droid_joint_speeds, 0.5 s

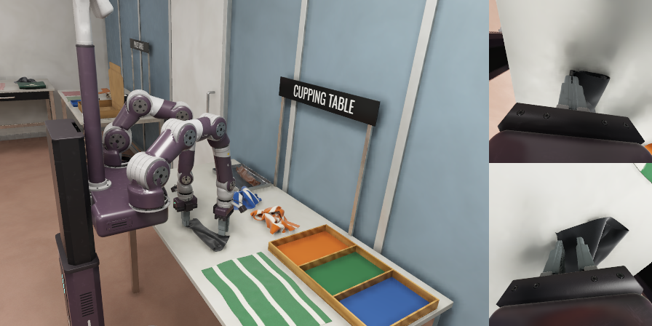R joints -22 55 24 87 0 15 -106, 422 -41 40, -1 0 -100, -79 -62 1, 26. L joints -15 34 59 90 -2 -4 -73, 316 119 24, 0 0 -100, 100 0 0, 1. Torso joints 809. Base. Camera -264 -1235 885, 51 78 -36, 85 -52 6

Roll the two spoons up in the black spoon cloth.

[-0.01, 0.09, -0.03, -0.10, -0.01, 0.04, 0.01, 0.74, 0.00, 0.00, 0.00, 0.00, 0.00, 0.00, 0.00, 1.00, 0.000, 0.000, 0.000, 0.000]
